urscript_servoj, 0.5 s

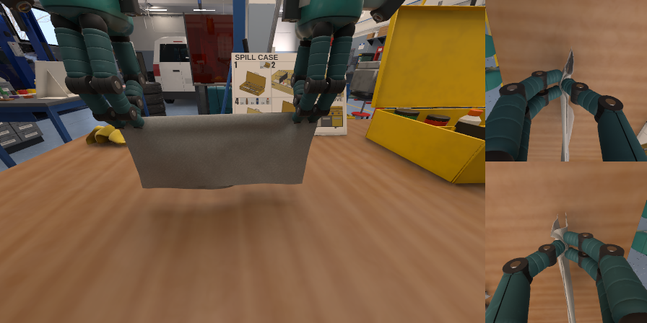R joints 92 48 -68 101 95 -94 -112, 440 -91 1012, 0 0 -100, -100 -7 0, 0, tips 0 -9 145, 12 5 146, -12 5 146. L joints 97 61 -77 110 -80 86 74, 418 149 1014, 0 0 -100, 100 7 0, 0, tips 0 3 145, 12 -12 147, -12 -12 147. Torso joints 485. Base. Head 0 30. Camera 199 0 1067, 87 0 -50, 0 -100 0
servoj([1.6127, 0.8402, -1.1875, 1.7626, 1.6589, -1.6333, -1.9488]) # right
rq_move(255) # right
set_thumb([0.000, -0.009, 0.145]) # right
set_index([0.012, 0.005, 0.146]) # right
set_middle([-0.012, 0.005, 0.146]) # right
servoj([1.6877, 1.0615, -1.3353, 1.9221, -1.3903, 1.5097, 1.2899]) # left
rq_move(255) # left
set_thumb([0.000, 0.003, 0.145]) # left
set_index([0.012, -0.012, 0.147]) # left
set_middle([-0.012, -0.012, 0.147]) # left
set_torso([0.485])
set_base([0.000, 0.000, 0.0000])
set_head([-0.0005, 0.5227])

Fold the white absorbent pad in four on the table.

servoj([1.6108, 0.8408, -1.1885, 1.7625, 1.6570, -1.6334, -1.9489]) # right
set_thumb([0.000, 0.007, 0.137]) # right
set_index([0.012, -0.007, 0.141]) # right
set_middle([-0.012, -0.007, 0.140]) # right
servoj([1.6861, 1.0622, -1.3366, 1.9222, -1.3925, 1.5102, 1.2886]) # left
set_thumb([0.000, -0.011, 0.137]) # left
set_index([0.012, 0.000, 0.142]) # left
set_middle([-0.012, 0.002, 0.141]) # left
